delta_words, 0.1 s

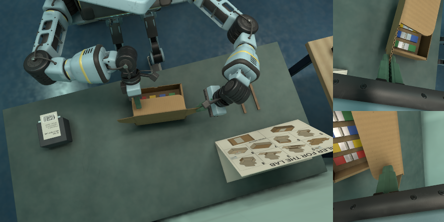R -102 955 226, 12 82 -57, 16 -58 -80, 0. L 143 1000 223, -50 86 -10, -21 -1 98, 2. Base. Camera 1986, 1 98 21, 100 -1 0

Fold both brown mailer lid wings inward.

R right 1 down 28 near 13 tipnear 7 tipright 2 L right 1 tipaway 0 close 2 B500500500
